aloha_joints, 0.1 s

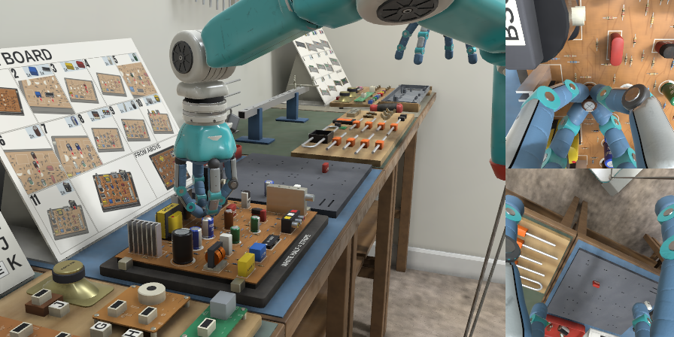R joints 107 17 -54 102 105 -105 21, 286 49 210, 0 0 -100, 0 100 0, 126, tips 0 -73 123, 72 0 123, 0 72 123, -72 0 123. L joints 76 104 -91 97 -75 67 -112, 383 577 24, 1 -1 -100, -46 -89 0, 7, tips 0 10 123, 10 0 123, 0 -10 123, -10 0 123. Torso joints 334. Base. Camera -154 1114 296, 62 -74 -27, -77 -64 0
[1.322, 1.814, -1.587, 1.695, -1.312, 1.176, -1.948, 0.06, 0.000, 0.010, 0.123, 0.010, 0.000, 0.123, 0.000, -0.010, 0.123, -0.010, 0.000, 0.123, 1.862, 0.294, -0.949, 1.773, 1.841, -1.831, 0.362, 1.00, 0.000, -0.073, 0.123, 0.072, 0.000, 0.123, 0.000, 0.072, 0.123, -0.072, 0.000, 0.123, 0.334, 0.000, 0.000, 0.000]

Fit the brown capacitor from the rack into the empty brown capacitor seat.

[1.323, 1.817, -1.585, 1.694, -1.311, 1.179, -1.949, 0.00, 0.000, -0.003, 0.115, -0.010, 0.000, 0.110, 0.000, 0.008, 0.111, 0.010, 0.000, 0.110, 1.863, 0.294, -0.948, 1.773, 1.841, -1.831, 0.362, 1.00, 0.000, -0.073, 0.123, 0.072, 0.000, 0.123, 0.000, 0.072, 0.123, -0.072, 0.000, 0.123, 0.334, 0.000, 0.000, 0.000]
